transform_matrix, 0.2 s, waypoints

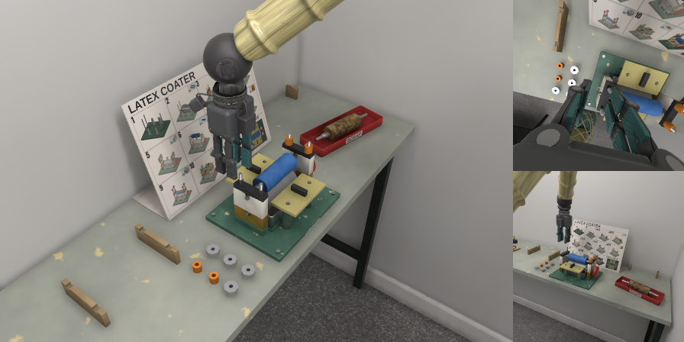R 750 -274 210, -1 -1 -100, -27 -96 1, 35. Base. Camera 432 397 792, 29 -72 -63, -93 -37 0
matrix: 0.962 -0.272 -0.006 0.750 -0.272 -0.962 -0.012 -0.274 -0.003 0.013 -1.000 0.210; gripper: 0.035
base: 0.000 0.000 0.000

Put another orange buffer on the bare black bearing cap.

matrix: 0.963 -0.271 -0.002 0.763 -0.271 -0.963 -0.004 -0.224 -0.001 0.005 -1.000 0.191
base: 0.000 0.000 0.001
